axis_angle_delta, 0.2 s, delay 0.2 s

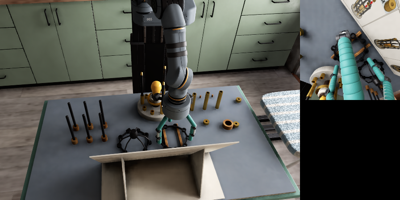R 617 60 40, 0 0 -100, 100 10 0, 128. Base. Camera 1279 -61 863, -72 3 -69, 3 100 1

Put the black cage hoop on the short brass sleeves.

position: 0.0 0.0 -1.2
